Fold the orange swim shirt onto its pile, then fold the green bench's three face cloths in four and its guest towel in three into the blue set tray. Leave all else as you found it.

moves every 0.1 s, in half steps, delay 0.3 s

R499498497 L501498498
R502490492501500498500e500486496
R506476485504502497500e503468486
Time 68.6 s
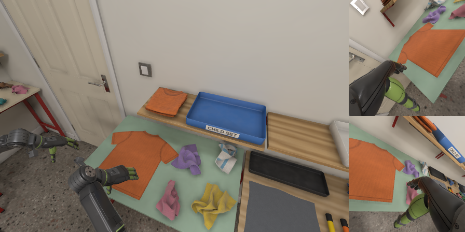C542 R438680341500600500571500570096t515488623i521606624m504606625r487607622l472604602e463661266 L354687382500600499429500429096t515512623i521394624m504394625r487393622l472396602e265664357

R509460475505502496500e509450471
R511444467507502492500e508434461
R514434462508502490500e506422448
R515426456510504490500e500414438
R517420452510504490500e495416435
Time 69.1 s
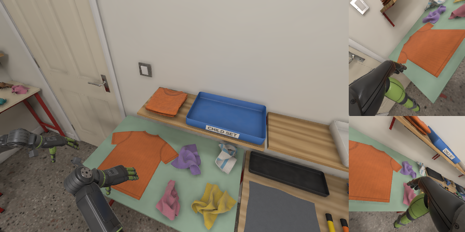C542 R440670336505600504572494569096t515488623i521606624m504606625r487607622l472604602e464651260 L354687383500600499429500429096t515512623i521394624m504394625r487393622l472396602e265664357

R517418452510504490500e493436443
R518418455510504490500e493452450
R518420455509504489500e488450448
R519422453509504489500e488454448
R519420453511504488500
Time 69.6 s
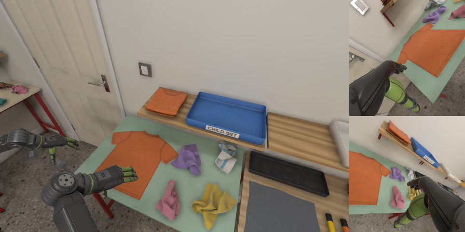C542 R445649324515598513573480565096t515488623i521606624m504606625r487607622l472604602e463632244 L354687382500600499429500429096t515512623i521394624m504394625r487393622l472396602e265664357

R518420455511504488500
R518422455509506489500e480464450
R518422455509504489500e478464449
R516420454510504490500
R517424457510504490500
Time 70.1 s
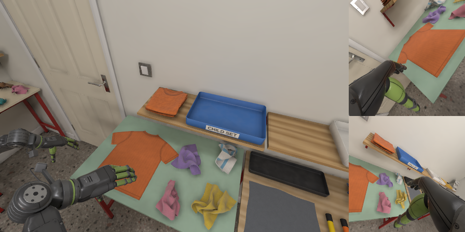C542 R450630314525595520573468560096t515488623i521606624m504606625r487607622l472604602e460622231 L354687382500600499429500429096t515512623i521394624m504394625r487393622l472396602e265664357

R517432461509504489500
R516444468507504492500
R512458475506502494500
R507474483
hold
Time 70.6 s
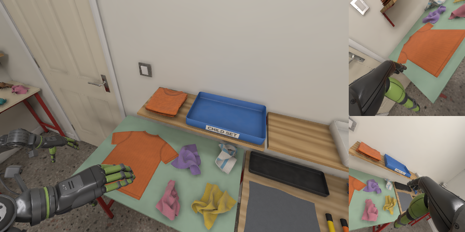C542 R454610303535590527571456555096t515488623i521606624m504606625r487607622l472604602e456617222 L354687382500600499429500429096t515512623i521394624m504394625r487393622l472396602e265664357

hold
L501498498
hold
R503500499
hold
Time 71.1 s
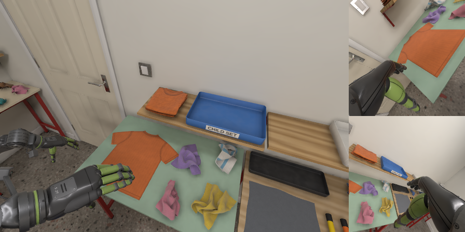C542 R455608301536589527571455554096t515488623i521606624m504606625r487607622l472604602e456617221 L354687382500600499429500429096t515512623i521394624m504394625r487393622l472396602e265665357

hold
R504498497
B504499505
B513498517
B524496533
B536495548
B545494559
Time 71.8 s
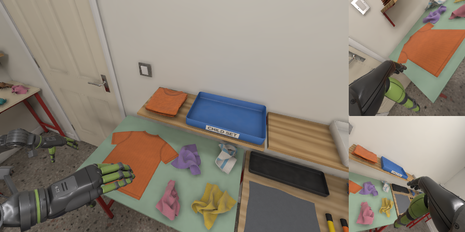C542 R455607306535589529569454556096t515488623i521606624m504606625r487607622l472604602e458617224 L352687384501600500432500427096t515512623i521394624m504394625r487393622l472396602e265665357

B550494566
B551494569
B548494566
B543494558
B535495547
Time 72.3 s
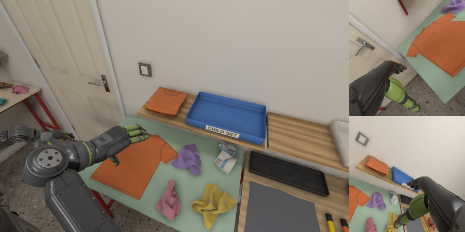C542 R461608347527589536554455571096t515488623i521606624m504606625r487607622l472604602e480617264 L342687398500600499451500413096t515512623i521394624m504394625r487393622l472396602e262665351

B524496533
B512498517
hold
hold
hold
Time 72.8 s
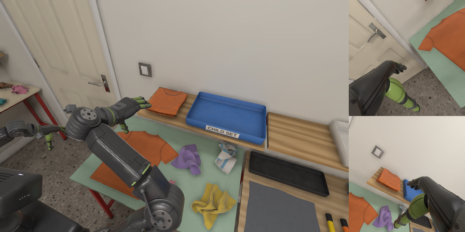C542 R459608369522590539544455578096t515488623i521606624m504606625r487607622l472604602e490617294 L334687405500600499462499407096t515512623i521394624m504394625r487393622l472396602e261665347

hold
hold
hold
R501500498
hold
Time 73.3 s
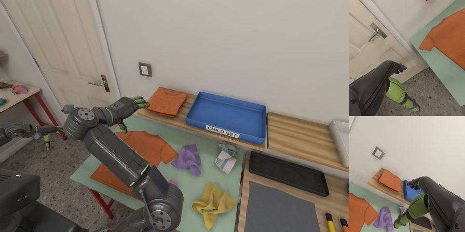C542 R458608368523589539544455577096t515488623i521606624m504606625r487607622l472604602e490617294 L334687404501600500462500407096t515512623i521394624m504394625r487393622l472396602e261665347

hold
hold
R502500501
R496504503500498504500
R488510509501496510500
R481516514500492516500
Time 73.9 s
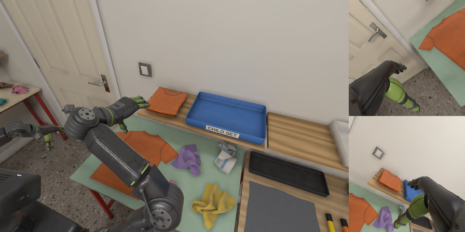C542 R458608368522589539544455577096t515488623i521606624m504606625r487607622l472604602e490617294 L334687404501600500462500407096t515512623i521394624m504394625r487393622l472396602e261665347

R470524520499490522500e505508507
R460530523499488531500e505508507
R450534525499486538500e507514513
R441538524497486546500e508520518
R433540522493486553500e509522521
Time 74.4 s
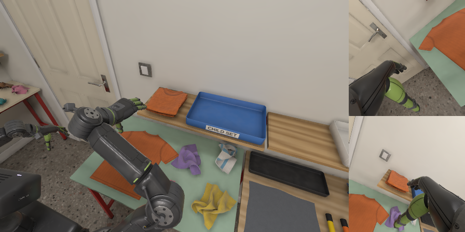C542 R448614374500592540546465581096t515488623i521606624m504606625r487607622l472604602e491619296 L334687404501600500462500407096t515512623i521394624m504394625r487393622l472396602e261665347

R423540519488486562500e511524522
R415538512483488571500e511528525
R412534506478490580500e511532525
R410526500470494586500e511536525
R414514493463496591500e511538525
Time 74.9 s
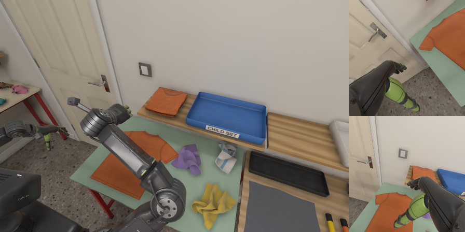C542 R425625379446579529546500589096t515488623i521606624m504606625r487607622l472604602e493624302 L334687404501600500462500407096t515512623i521394624m504394625r487393622l472396602e261665347

R418502491453500597500e513540526
R430490491443504603500e513544526
R441482495433506604500e513550526
R456476501422506607500e510554526
R465478510406506610500e507554529
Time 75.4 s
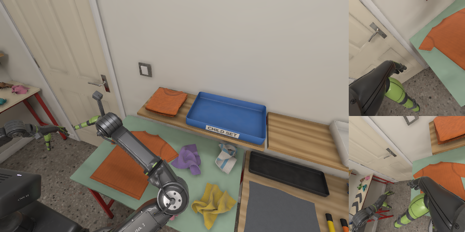C542 R401624377401512510516566573096t515488623i521606624m504606625r487607622l472604602e496635309 L334687404501600500462500407096t515512623i521394624m504394625r487393622l472396602e261665347

R471492523395502606500e500558537
R465520533393498594500e491560545
R450554536396492575500e477556554
R434582532402488557500e469552556
R424602526407490544500e462550556
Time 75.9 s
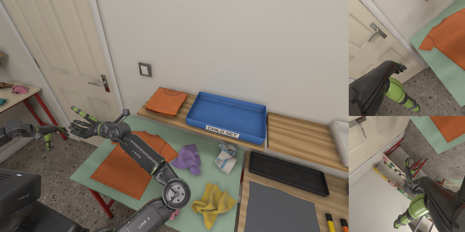C542 R392620383423446535444583506096t515488623i521606624m504606625r487607622l472604602e497649318 L334687404501600500462500407096t515512623i521394624m504394625r487393622l472396602e261665347

R425608524411496537500e456546554
R437600527410504534500e459544546
R459588537411514533500
R482576545410526530500
R502572549409534527500e475532520
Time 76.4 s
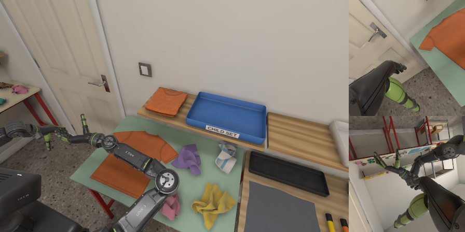C542 R374646394444465575417528451096t515488623i521606624m504606625r487607622l472604602e487662332 L334687404501600500462500407096t515512623i521394624m504394625r487393622l472396602e261664346

R514572545412538522500e480530516
R519580531415536517500e481526514
R520584513418532512500e485526510
R517588494421528506500e480526512
R514584476423526503500e486522508
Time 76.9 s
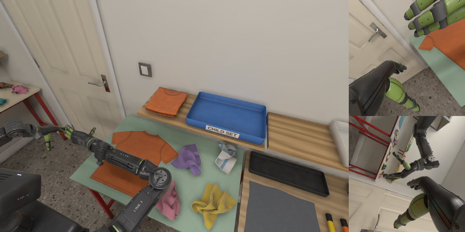C542 R376673407475535590406470485096t515488623i521606624m504606625r487607622l472604602e480671338 L334687404501600500462500407096t515512623i521394624m504394625r487393622l472396602e261664347

R512580463427522500500e481520510
R508572452433516497500e487518507
R508566445439512494500e484516507
R508554440445510492500e484514507
R506544439449506492500e485518506
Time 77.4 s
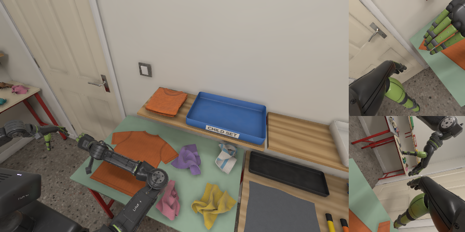C542 R379695399488582556407471523096t515488623i521606624m504606625r487607622l472604602e476678340 L334687404501600500462500407096t515512623i521394624m504394625r487393622l472396602e261664347

R507534442456504494500e485514506
R508524449463502493500e488506505
R507518454468500491500e491508504
R505512462476500494500
R505508471481500496500
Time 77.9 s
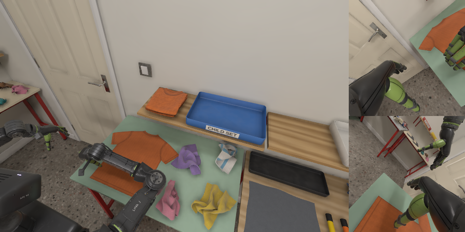C542 R381708382496599515408491537096t515488623i521606624m504606625r487607622l472604602e474682341 L334687404501600500462500407096t515512623i521394624m504394625r487393622l472396602e261664346

R504504481488500498500
R503500490
R502500497498500499500
R501498498
R501498498
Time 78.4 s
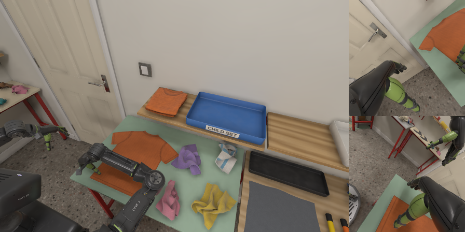C542 R382710374500600500407500538096t515488623i521606624m504606625r487607622l472604602e473682341 L334687404501600500462500407096t515512623i521394624m504394625r487393622l472396602e261664346

hold
hold
hold
R501496498
hold
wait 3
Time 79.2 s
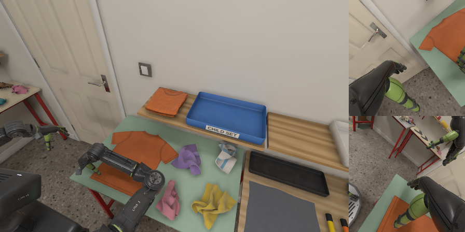C542 R382710375500600500407500538096t515488623i521606624m504606625r487607622l472604602e473682342 L334687404501600500462500407096t515512623i521394624m504394625r487393622l472396602e261664346

L500498504498502499500
L497502514497504496500
L494506527497506494500e504542514
L493512537496508491500e506552522
L494518547493514487500e516558529
L502526554493520487500
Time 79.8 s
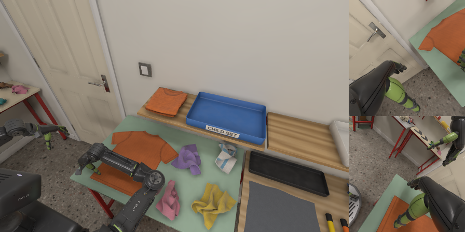C542 R382710374500600500407500538096t515488623i521606624m504606625r487607622l472604602e473682342 L333688408504600497459499409096t515512623i521394624m504394625r487393622l472396602e262668348

L512534561493524487500
L526544567494528485500e544564552
L544550568496536486500e555554558
L561552566500540491500e565544564
L580552563503544495500e577534571
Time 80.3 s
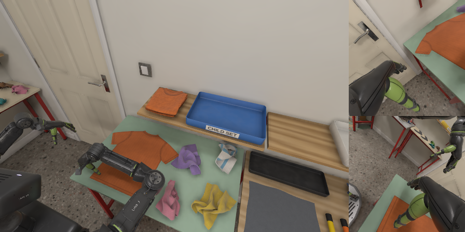C542 R382710375500600500407500538096t515488623i521606624m504606625r487607622l472604602e473682342 L336698424516598488440500420096t515512623i521394624m504394625r487393622l472396602e270685359

L595546555506548497500e586524571
L603538549510550499500e593510568
L606528541512548502500e594496562
L603520532516546504500e591484555
L597512524517542507500e583476544
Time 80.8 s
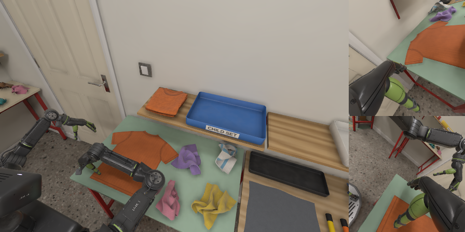C542 R382710375500600500407500538096t515488623i521606624m504606625r487607622l472604602e473682342 L360711440513598485411504454096t515512623i521394624m504394625r487393622l472396602e292693378

L585502520517536507500e578472537
L570496514517532507500e567472528
L554494510514526508500e552474518
L537492507510518506500e539478513
L523494504507510504500
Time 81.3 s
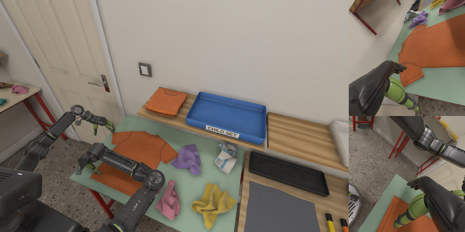C542 R382710375500600500407500538096t515488623i521606624m504606625r487607622l472604602e473682342 L383714446502600496401502489096t515512623i521394624m504394625r487393622l472396602e315687389

hold
hold
hold
hold
hold
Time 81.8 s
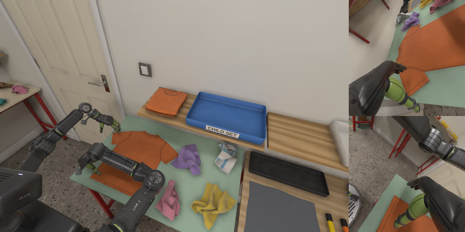C542 R382710375500600500407500538096t515488623i521606624m504606625r487607622l472604602e472682342 L387713447500600500400500495096t515512623i521394624m504394625r487393622l472396602e321684391

hold
L502496497
L503494495
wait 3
R499508497t500509501i500491501m500490500r500491500l500493504 L504506500500502500500t500491501i500509501m500509500r500510500l500507504
R497520498t500511501i500488501m500488500r500488500l500491505 L508516502500504500500t500489501i500512501m500512500r500512500l500509505
R497532498t500513501i500487501m500488500r500488500l501491504 L512526502500506500500t500487501i500513500m500512500r500512500l501509504
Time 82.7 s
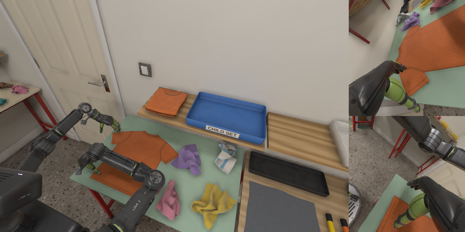C542 R382710375500600500407500538096t515488623i521606624m504606625r487607622l472604602e473682342 L387713447500600500400500495096t515512623i521394624m504394625r487393622l472396602e321684391

R496540500t500512500i500489500m500488500r500488500l501490504 L515532506503506499500t500488500i500511500m500512500r500512500l501510504
R496542500t500512500i500489500m500488500r500488500l500492502 L517534507503508499500t500488500i500512500m500512500r500512500l500508502
R494540499t500512500i500490500m500488500r500488500l500484502 L517532507500508500500t500488500i500513500m500512500r500512500l500516502
R496534500t500512500i500489500m500488500r500488500l500487500 L514526503500506500500t500488500i500512500m500512500r500512500l500513500
R497524498t500511500i500488500m500488500r500488500l500489500 L511520501t500491500i500505500m500505500r500505500l500504500
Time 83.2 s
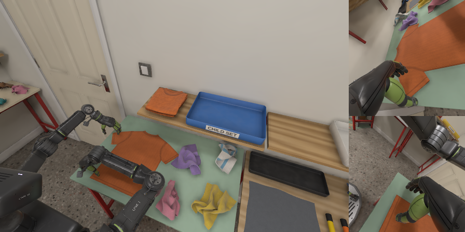C542 R381718375500600500407500538069t515505624i521588626m504589625r488590622l473592608e472687341 L390719449500600500400500500069t515495625i521412625m504411625r488411622l473409608e325686391

R499512497t500509500i500489500m500493500r500490500l500496500 L504510500502502501500t500498500i500503500m500505500r500505500l500502500
Rt500502500i500494500m500495500r500495500l500495500 Lt500498500m500503500l500501500
Rt500503500m500497500r500497500l500497500 Lt500496499i500504499
R501498498t500501500i500498500m500499500 Lt500498500i500501500
R501500498t500503500i500499500m500498500 L502498497
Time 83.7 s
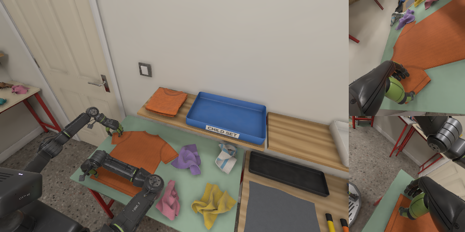C542 R379725375500600500407500538035t515521625i521571626m504572625r488571622l472575609e471691340 L392725450500600500400500504044t515483625i521425625m504424625r488424622l472422609e329687391

R503506499t500506499i500497499m500498499 L504506497
R504514500t500502500i500501500m500499500 L503514499498500499500
R503518502i500501500 L503518499
R503518502502500501500 L501516498
R503512499 L501510498
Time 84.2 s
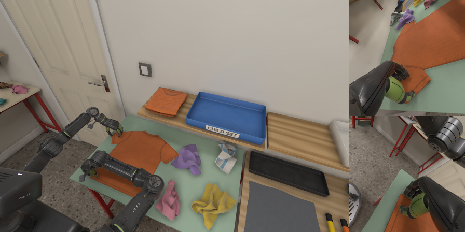C542 R380727375500600500407500538027t515526624i521568625m504569625r488570622l472572609e471692340 L393727450500600500400500504040t515481624i521426625m504426625r488425622l473423609e330688391

R502506497 L501506498
R501506498
R501506498 L499504497
hold
hold
